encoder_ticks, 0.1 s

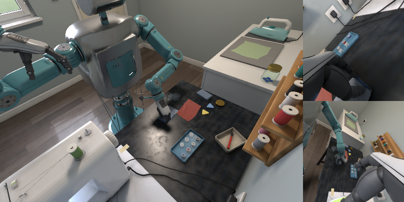R joints 86 75 -11 109 127 -115 -6, 309 -360 452, 0 0 -100, 50 87 0, 96, tips 15 -12 123, 21 106 124, 4 106 125. L joints 64 13 -82 97 20 -81 72, 498 -21 14, -1 0 -100, -98 17 1, 13, tips 14 -28 124, 15 -68 125, 6 -44 75. Torso joints 241. Camera 841 -398 693, -53 46 -71, 72 69 -9
3027,2903,1928,3286,3491,738,1981,96,15,-12,123,21,106,124,4,106,125,2778,2201,1112,3154,2275,1131,2873,13,14,-28,124,15,-68,125,6,-44,75,241

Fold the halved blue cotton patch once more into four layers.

3028,2903,1928,3285,3490,737,1980,96,15,-12,123,21,106,124,4,106,125,2766,2184,1118,3145,2259,1092,2912,20,15,-23,124,14,-73,125,6,-44,74,241
